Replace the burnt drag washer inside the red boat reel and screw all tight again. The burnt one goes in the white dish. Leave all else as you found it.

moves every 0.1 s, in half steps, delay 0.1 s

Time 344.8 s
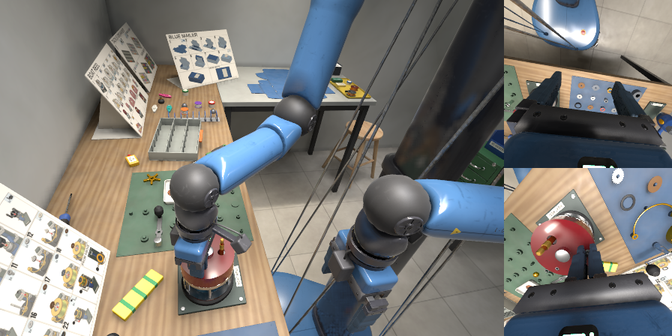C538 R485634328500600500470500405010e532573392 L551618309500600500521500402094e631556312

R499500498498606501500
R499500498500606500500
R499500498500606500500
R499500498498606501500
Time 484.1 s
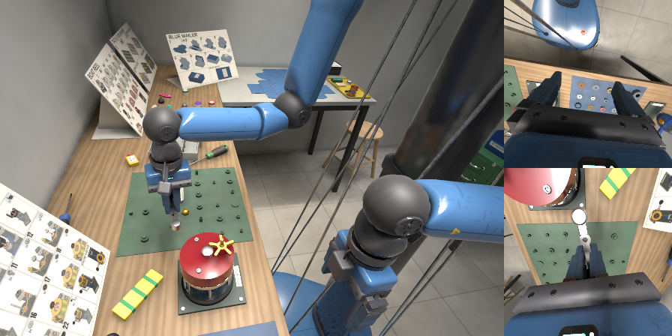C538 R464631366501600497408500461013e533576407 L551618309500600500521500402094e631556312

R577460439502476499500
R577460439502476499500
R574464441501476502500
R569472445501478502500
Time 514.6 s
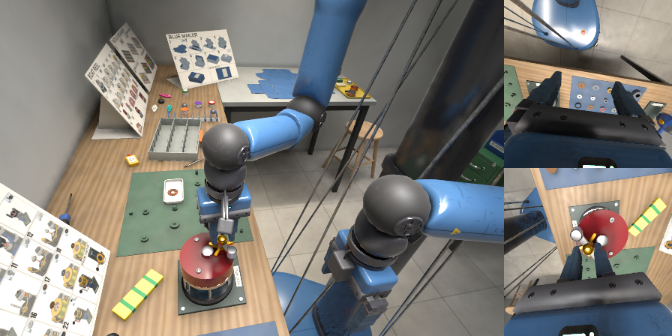C538 R495622341500600500406500465026e541577405 L551618309500600500521500402094e631556312

R500500500500394500500
R500500500500392500500
R500500500500392500500
R500498500500392500500
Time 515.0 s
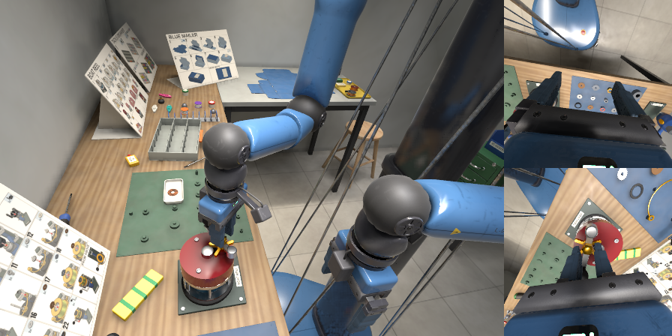C538 R495622340500600500460500409026e541577405 L551618309500600500521500402094e631556312

R500498500500392500500
R500500500500392500500
R500500500500392500500
R500500500502392499500
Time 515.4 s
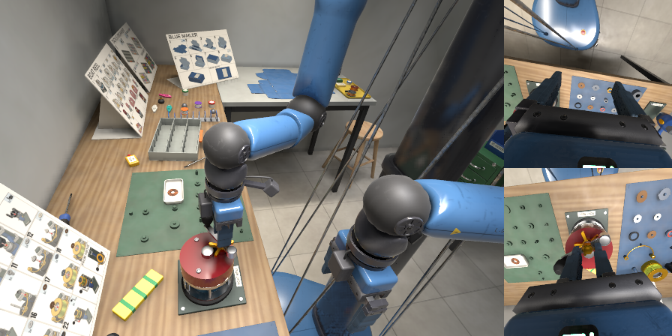C538 R495622340500600500540500408026e541577405 L551618309500600500521500402094e631556312

R500500500502392499500
R500500500500392500500
R500500500500392500500
R500500500500392500500
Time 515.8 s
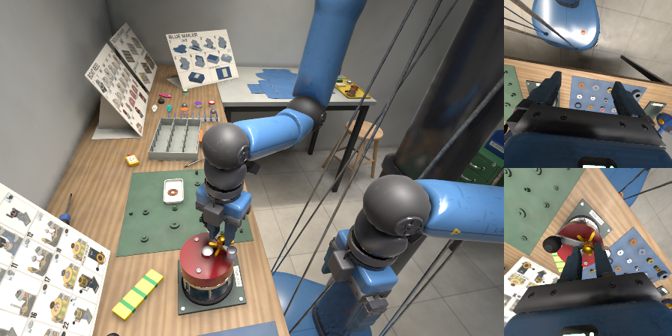C538 R495622340500600500594500467026e541577405 L551618309500600500521500402094e631556312

R500498500500392500500
R500498500500392500500
R500500500500392500500
R500500500500392500500
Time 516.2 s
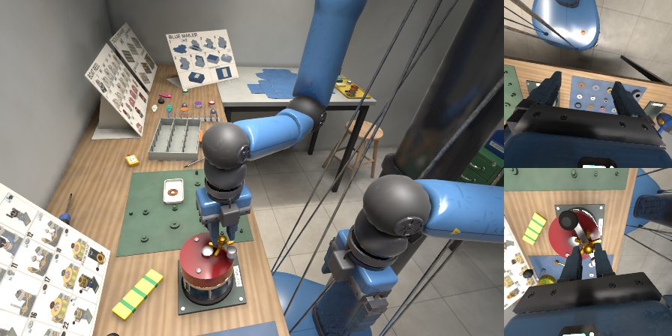C538 R495622340500600500588500547026e541577405 L551618309500600500521500402094e631556312

R500500500500392500500
R500500500500392500500
R500500500500392500500
R500500500500392500500
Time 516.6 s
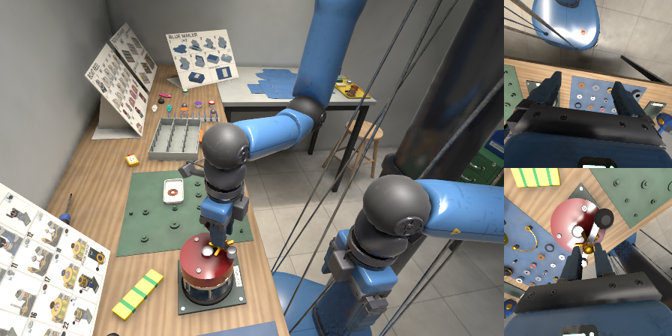C538 R495622340500600500515500599026e541577405 L551618309500600500521500402094e631556312

R500500500500392500500
R500500500500396500500
R500506500500422500500
R500512500500452500500
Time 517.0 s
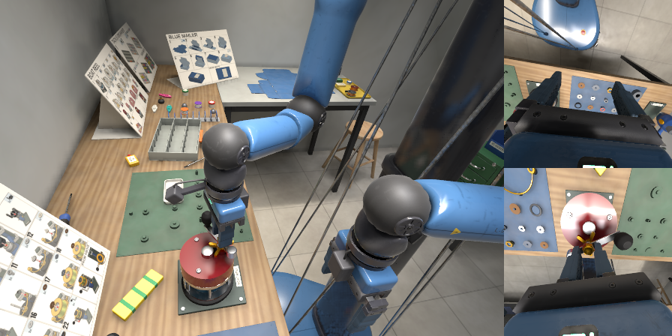C538 R495622340500600500450500586026e541577405 L551618309500600500521500402094e631556312

R501510502500476500500
hold
R500500500
R500500500500502500474
hold
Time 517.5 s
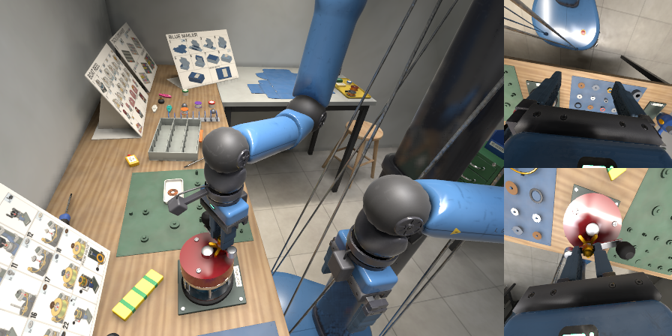C538 R495624340500600500437500577026e541577405 L551618309500600500521500402094e631556312

hold
hold
hold
hold
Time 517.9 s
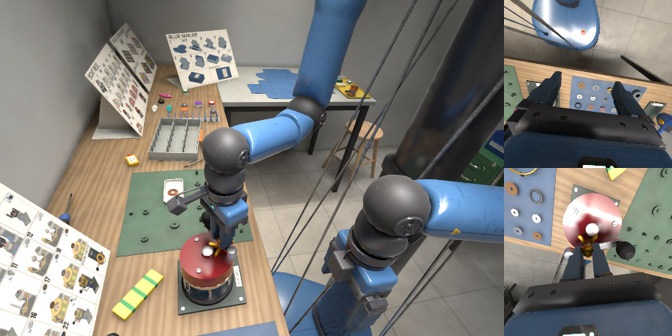C538 R495624341500600500437500578020e541577405 L551618309500600500521500402094e631556312

R500498500500502500500
R500498500500514500500
R500498500500534500500
R500500500498566501500
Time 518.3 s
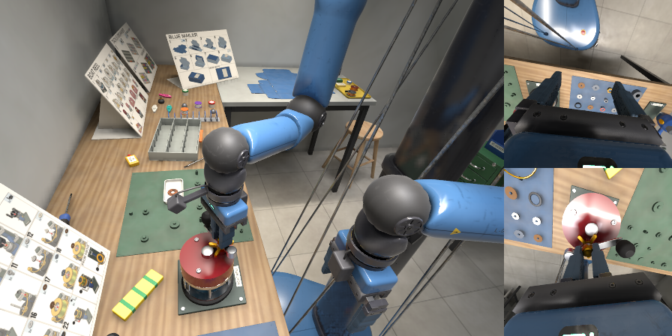C538 R495624341500600501448500585019e541577405 L551618309500600500521500402094e631556312

R500500500498594501500
R500500500500606500500
R500500500500608500500
R500500500500608500500
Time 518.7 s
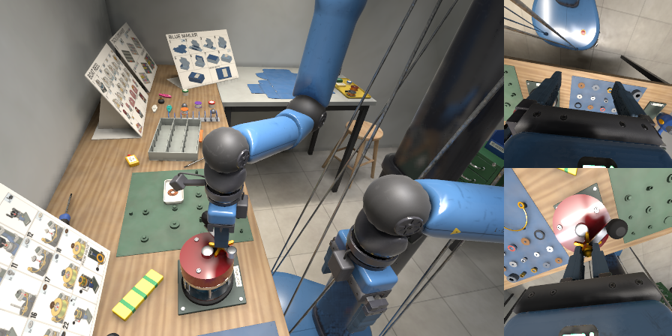C538 R495624341500600500511500599019e541577405 L551618309500600500521500402094e631556312

R500500500500608500500
R500500500500608500500
R500500500498610501500
R499500498498610501500
